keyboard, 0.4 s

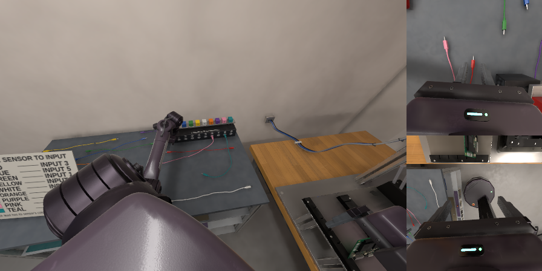R 299 346 13, 0 100 0, 24 0 -97, 110. L -214 627 536, -34 94 -3, -8 0 100, 30. Base. Head 42 45. Camera 1514, 0 71 70, 100 0 0

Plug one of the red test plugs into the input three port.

L> d1 f14 s1
